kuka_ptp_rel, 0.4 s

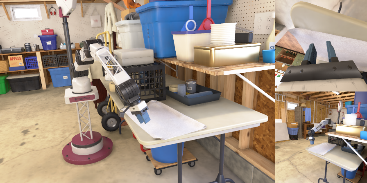R joints 80 63 4 45 23 56 -114, 309 -1241 807, 36 -17 -92, -34 89 -30, 32. Camera -3 -2274 1270, 25 93 -27, 96 -28 -6

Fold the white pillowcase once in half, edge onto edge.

PTP_REL {A1 -2.49, A2 -2.88, A3 -1.98, A4 9.92, A5 -0.39, A6 -5.33, A7 -14.24}
GRIP(16.8)
